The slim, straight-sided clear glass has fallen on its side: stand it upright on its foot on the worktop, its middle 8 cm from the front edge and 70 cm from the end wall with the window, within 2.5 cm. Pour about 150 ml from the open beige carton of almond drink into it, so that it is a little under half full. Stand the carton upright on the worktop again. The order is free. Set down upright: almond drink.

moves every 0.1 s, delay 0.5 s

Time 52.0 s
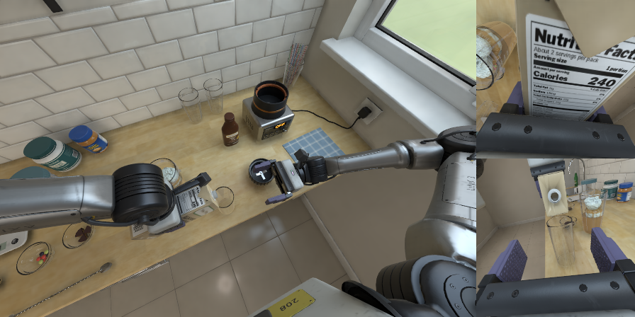C563 R520611285406493467467499594094e636578295 L462605265493600497541500409059e407511234

L500497501499500501500
L500496501499500502500
L501496501499500502500
L500497500
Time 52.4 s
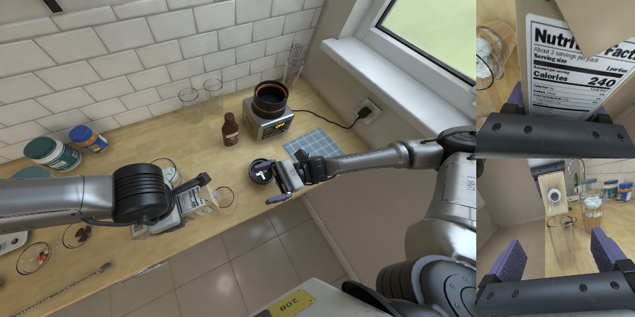C563 R520611285406493467467499594094e636578295 L462605265493600497541500409059e407511234

hold
hold
hold
hold
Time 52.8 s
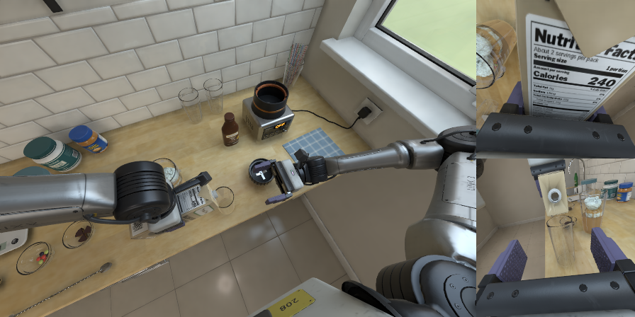C563 R520611285406493467467499594094e636578295 L462604265490599496541500409059e408510234

hold
hold
hold
hold
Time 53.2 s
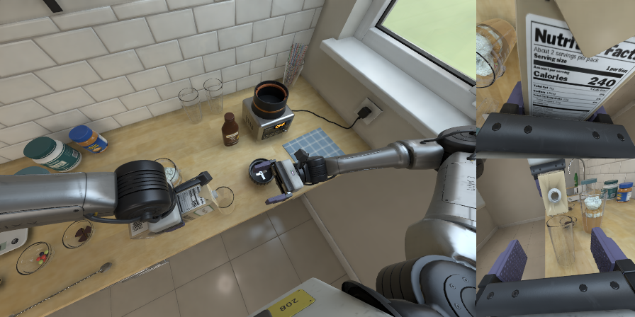C563 R520611285406493467467499594094e636578295 L462604265490599495541500409059e408510234

hold
hold
hold
L501498500500500501500
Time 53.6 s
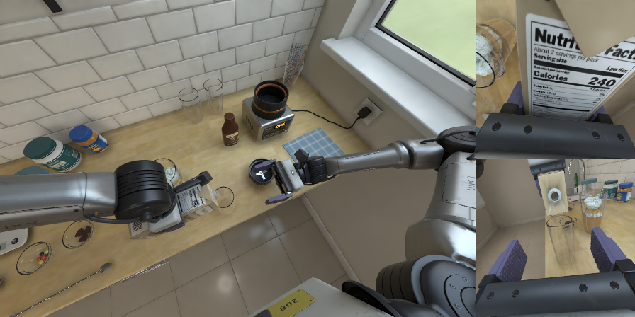C563 R520611285406493467467499594094e636578295 L462604265490599495541500409059e408510234

L501497500500500502500
L500497500499500502500
L500497500499500502500
hold
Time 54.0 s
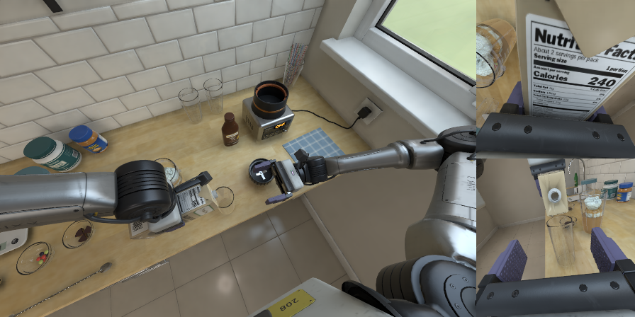C563 R520611285406493467467499594094e636578295 L462604265490599495541500409059e408510234

hold
hold
hold
hold
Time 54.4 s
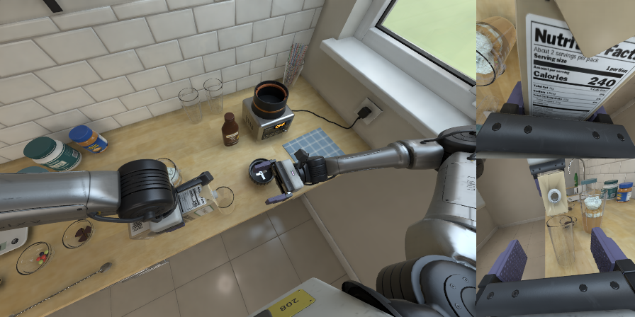C563 R520611285406493467467499594094e636578295 L462603265487599494541500409059e410509235

hold
hold
hold
hold
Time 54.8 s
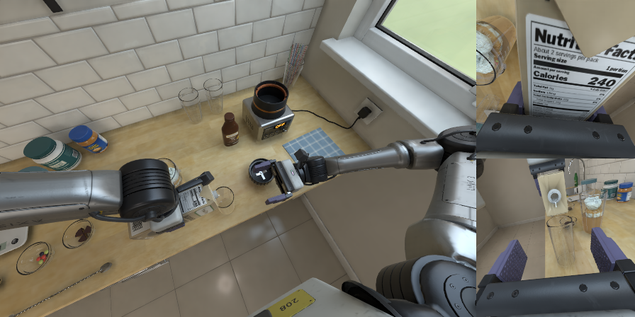C563 R520611285406493467467499594094e636578295 L462603265487599494541500409059e410509235

hold
L500498501500500501500
L500497501499500502500
L500496500499500502500
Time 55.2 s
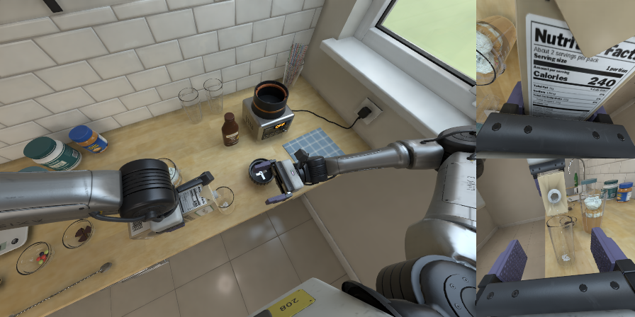C563 R520611285406493467467499594094e636578295 L462603265487599494541500409059e410509235

L500496500499500502500
L500497500
hold
hold
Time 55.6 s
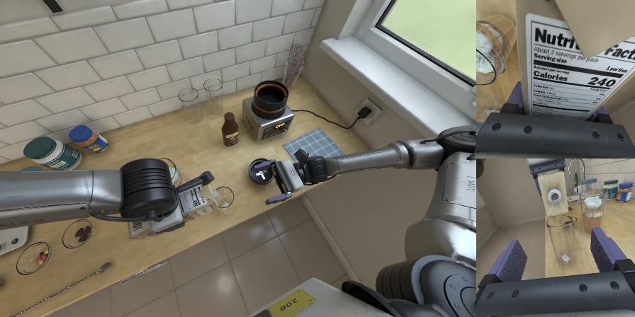C563 R520611285406493467467499594094e636578295 L462603265485599494541500409059e411508236

hold
hold
hold
hold
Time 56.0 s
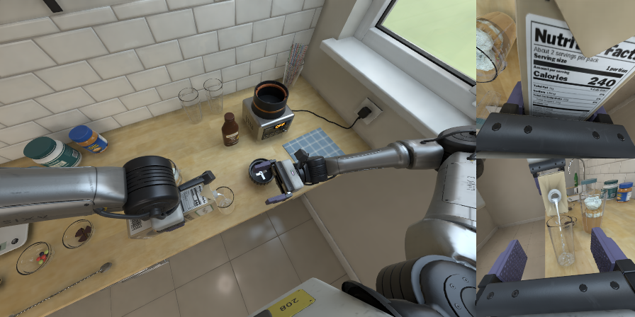C563 R520611285406493467467499594094e636578295 L462602265483598493541500409059e412508236

hold
hold
hold
hold
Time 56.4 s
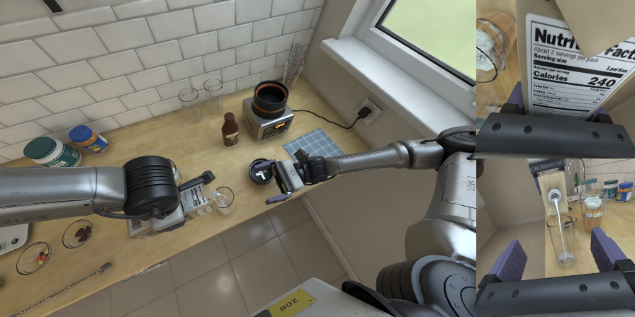C563 R520611285406493467467499594094e636578295 L462602265483598493541500409059e412508236

hold
hold
hold
hold
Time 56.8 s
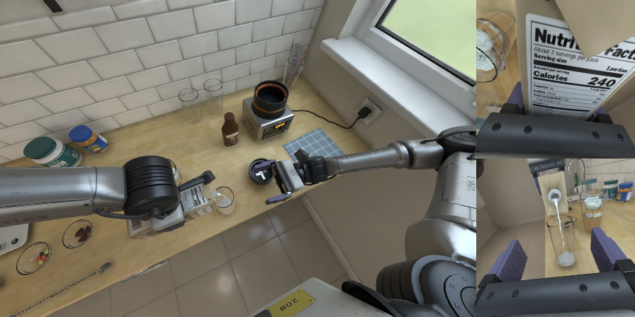C563 R520611285406493467467499594094e636578295 L462602265483598493541500409059e412508236

hold
hold
hold
hold
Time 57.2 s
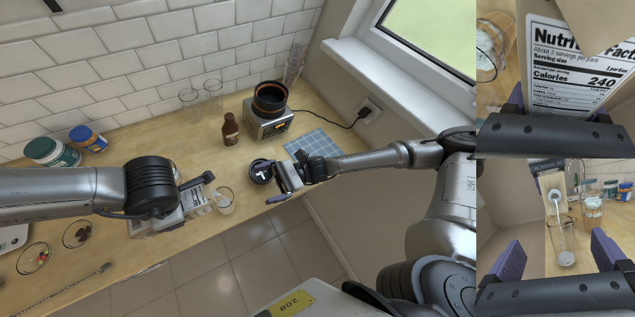C563 R520611285406493467467499594094e636578295 L462602265483598493541500409059e412508236

hold
hold
hold
hold
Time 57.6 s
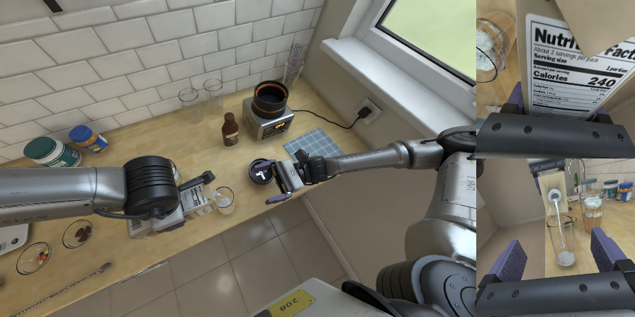C563 R520611285406493467467499594094e636578295 L462602265483598493541500409059e412508236

hold
hold
hold
hold
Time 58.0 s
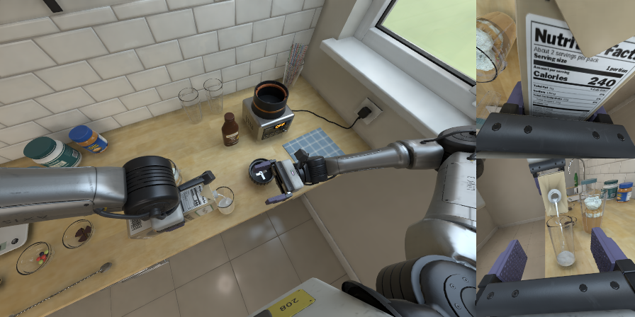C563 R520611285406493467467499594094e636578295 L462602265483598493541500409059e412508236

hold
hold
hold
hold
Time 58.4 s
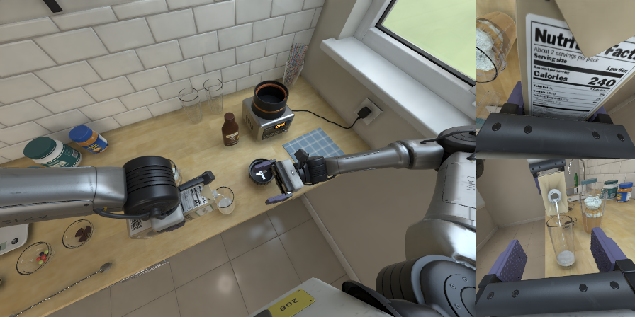C563 R520611285406493467467499594094e636578295 L462602265483598493541500409059e412508236

hold
hold
hold
hold
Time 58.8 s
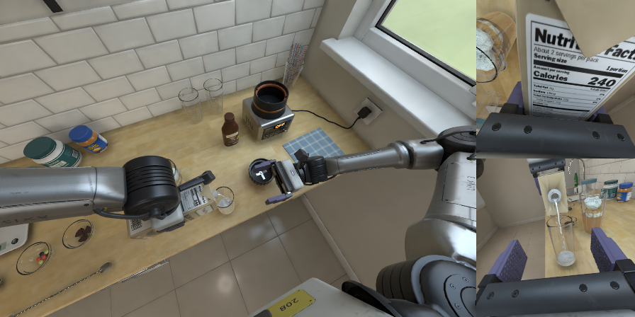C563 R520611285406493467467499594094e636578295 L462602265483598493541500409059e412508236

hold
hold
hold
hold
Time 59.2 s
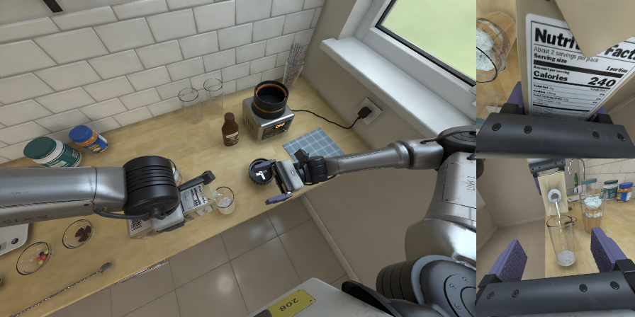C563 R520611285406493467467499594094e636578295 L462602265483598493541500409059e412508236

hold
hold
hold
hold
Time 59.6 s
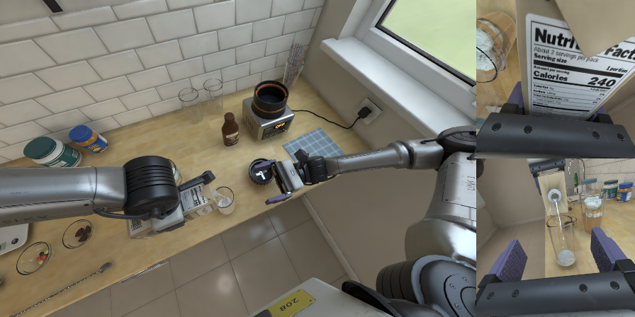C563 R520611285406493467467499594094e636578295 L462602265483598493541500409059e412508236

hold
hold
hold
hold
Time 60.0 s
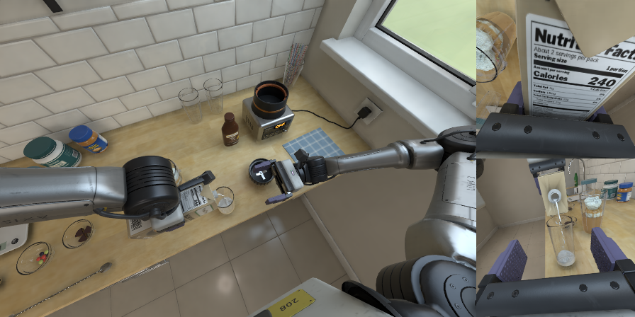C563 R520611285406493467467499594094e636578295 L462602265483598493541500409059e412508236

hold
hold
hold
hold
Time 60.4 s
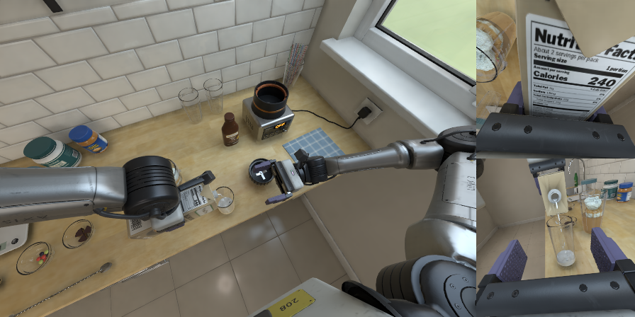C563 R520611285406493467467499594094e636578295 L462602265483598493541500409059e412508236

hold
hold
hold
hold
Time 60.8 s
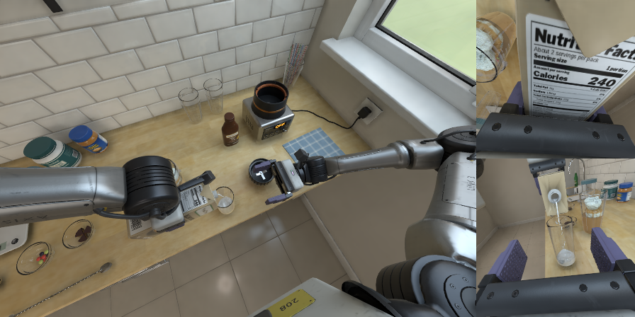C563 R520611285406493467467499594094e636578295 L462602265483598493541500409059e412508236

hold
hold
hold
L500498500500500501500
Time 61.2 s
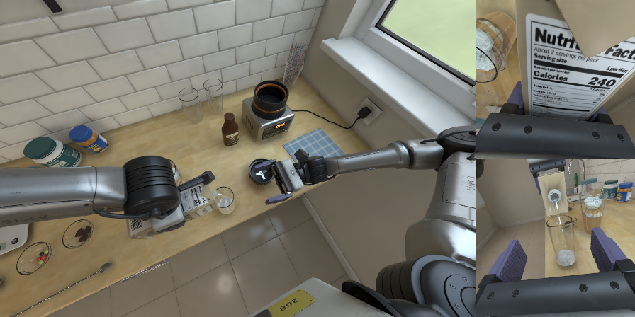C563 R520611285406493467467499594094e636578295 L462602265483598493541500409059e412508236

L501497500
L501497501500500501500
hold
hold
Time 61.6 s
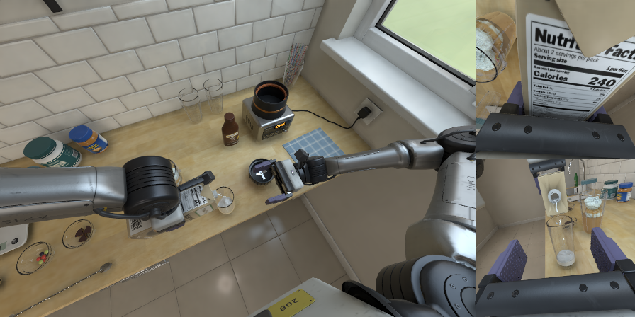C563 R520611285406493467467499594094e636578295 L462602265483598493541500409059e412508236

hold
hold
hold
hold
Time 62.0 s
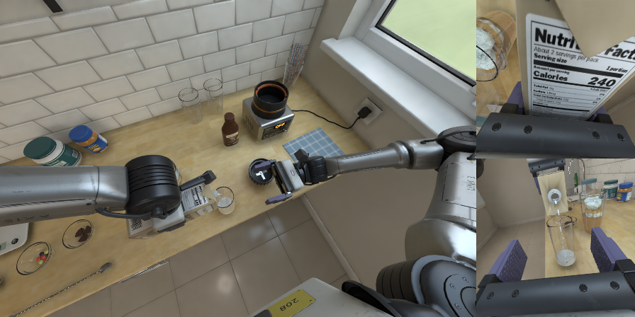C563 R520611285406493467467499594094e636578295 L462602265482598492541501409059e413507236

hold
hold
hold
hold
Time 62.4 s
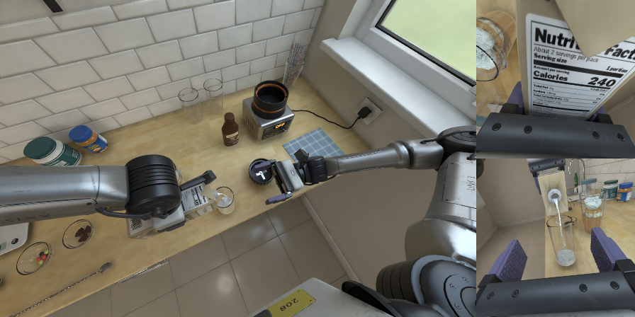C563 R520611285406493467467499594094e636578295 L462602265482598492541501409059e413507236

hold
L500498500499500501500
L500497500
hold
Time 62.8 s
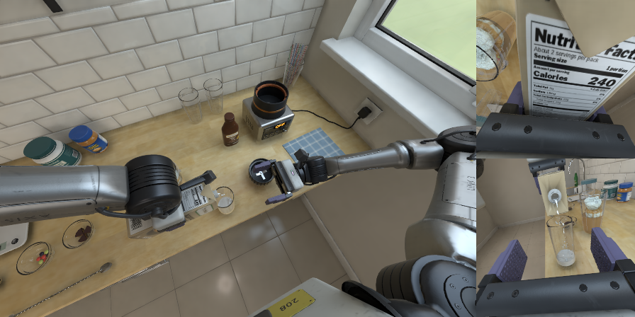C563 R520611285406493467467499594094e636578295 L462602265482598492541501409059e413507236

L500498500500500500500
hold
hold
L500499500
